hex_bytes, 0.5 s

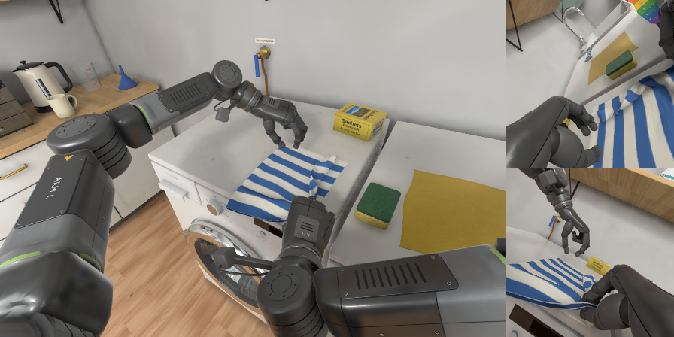R 53 397 314, 5 79 62, 38 -59 72, 0, tips 14 39 125, 24 50 126, 7 51 126, -10 43 56, -22 42 51. L 61 354 527, 27 96 7, -93 24 27, 22, tips 15 -28 124, 23 -65 126, 6 -65 125, -10 -40 66, -21 -39 60. Head 36 32. Camera 424, -6 63 77, 100 10 0

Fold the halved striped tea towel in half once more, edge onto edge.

800800800800800800FFF8008008008008008008008008008008008008008008006C66BD90B7A77949E6C5D800800800800800800800800800800800800800800800800800
